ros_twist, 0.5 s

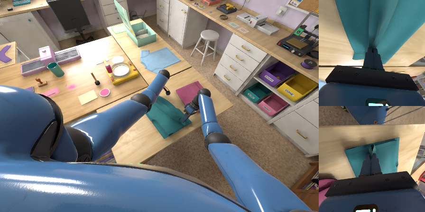R 506 -16 38, -47 32 -83, -69 46 56, 6. L 634 254 37, -14 35 -93, -86 42 29, 4. Base. Head 18 58. Camera 96 21 825, 50 16 -85, 31 -95 0

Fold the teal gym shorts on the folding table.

right_twist: {linear: {x: 0.002, y: 0.000, z: -0.007}, angular: {x: 0.00, y: 0.02, z: 0.00}}
right_gripper: {position: 0.007}
left_twist: {linear: {x: 0.001, y: 0.000, z: -0.004}, angular: {x: 0.02, y: 0.01, z: 0.00}}
left_gripper: {position: 0.001}
cmd_vel: {linear: {x: 0.000, y: 0.000}, angular: {z: 0.000}}
head: {pan: 0.00, tilt: 0.00}
